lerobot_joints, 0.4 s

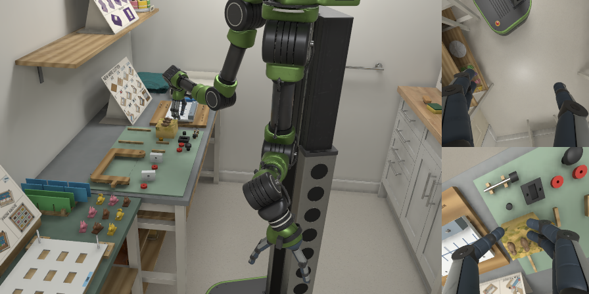R joints 60 14 83 -35 -80 -115, 285 -682 122, 2 1 -100, 56 83 2, 36, tips 0 -27 145, 12 27 146, -12 26 146. L joints 65 -18 125 -38 -98 -113, 137 486 168, 0 -6 -100, -78 62 -3, 126, tips 0 75 145, 12 -74 147, -12 -74 147. Torso joints 816. Base. Camera 466 1266 949, -18 -87 -46, -98 19 3
{"right_j1.pos": 59.6, "right_j2.pos": 13.7, "right_j3.pos": 83.4, "right_j4.pos": -34.5, "right_j5.pos": -79.6, "right_j6.pos": -114.6, "right_grip.pos": 29, "right_thumb_x.pos": 0.0, "right_thumb_y.pos": -26.9, "right_thumb_z.pos": 145.0, "right_index_x.pos": 11.5, "right_index_y.pos": 26.5, "right_index_z.pos": 146.1, "right_middle_x.pos": -11.5, "right_middle_y.pos": 26.3, "right_middle_z.pos": 146.3, "left_j1.pos": 64.6, "left_j2.pos": -17.6, "left_j3.pos": 124.7, "left_j4.pos": -37.8, "left_j5.pos": -97.6, "left_j6.pos": -112.5, "left_grip.pos": 100, "left_thumb_x.pos": 0.0, "left_thumb_y.pos": 75.2, "left_thumb_z.pos": 145.4, "left_index_x.pos": 11.5, "left_index_y.pos": -74.1, "left_index_z.pos": 146.5, "left_middle_x.pos": -11.5, "left_middle_y.pos": -74.1, "left_middle_z.pos": 146.5, "t1.pos": 815.8, "forward.pos": 0.0, "left.pos": 0.0, "turn_left.pos": 0.0}

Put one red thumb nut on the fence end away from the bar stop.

{"right_j1.pos": 52.5, "right_j2.pos": 5.8, "right_j3.pos": 91.2, "right_j4.pos": -38.4, "right_j5.pos": -95.2, "right_j6.pos": -94.5, "right_grip.pos": 28, "right_thumb_x.pos": 0.0, "right_thumb_y.pos": -27.0, "right_thumb_z.pos": 144.9, "right_index_x.pos": 11.5, "right_index_y.pos": 26.6, "right_index_z.pos": 146.0, "right_middle_x.pos": -11.5, "right_middle_y.pos": 25.9, "right_middle_z.pos": 146.2, "left_j1.pos": 64.6, "left_j2.pos": -17.6, "left_j3.pos": 124.7, "left_j4.pos": -37.7, "left_j5.pos": -97.6, "left_j6.pos": -112.5, "left_grip.pos": 100, "left_thumb_x.pos": 0.0, "left_thumb_y.pos": 75.2, "left_thumb_z.pos": 145.4, "left_index_x.pos": 11.5, "left_index_y.pos": -74.1, "left_index_z.pos": 146.5, "left_middle_x.pos": -11.5, "left_middle_y.pos": -74.1, "left_middle_z.pos": 146.5, "t1.pos": 815.8, "forward.pos": 0.0, "left.pos": 0.1, "turn_left.pos": 0.0}
